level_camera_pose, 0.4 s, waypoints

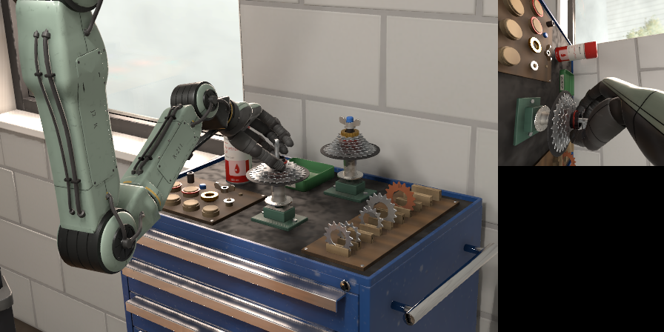R 32 525 1552, 71 70 9, -1 -11 99, 36, tips 19 28 148, 27 85 150, 5 81 149, -16 77 145. Base. Camera 656, -2 33 94, 100 5 0
R508631638571570509499489599036t500500500i500500500m500500500r500500500 B500500500

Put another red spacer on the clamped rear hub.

R508631638571570509499489599037t500499500i500501500m500500499
